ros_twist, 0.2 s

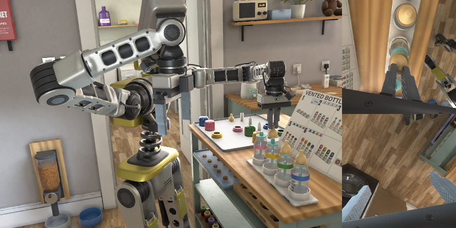R 304 -353 367, 0 0 -100, 0 100 0, 110. L 433 170 204, -1 1 -100, -81 -59 0, 11. Base. Camera 647 -977 598, -47 83 -28, 88 48 -6

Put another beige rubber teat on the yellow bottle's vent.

right_twist: {linear: {x: 0.000, y: 0.000, z: 0.000}, angular: {x: 0.00, y: 0.00, z: 0.00}}
right_gripper: {position: 0.110}
left_twist: {linear: {x: 0.002, y: -0.006, z: -0.004}, angular: {x: 0.00, y: 0.00, z: 0.00}}
left_gripper: {position: 0.000}
cmd_vel: {linear: {x: 0.000, y: 0.000}, angular: {z: 0.00}}
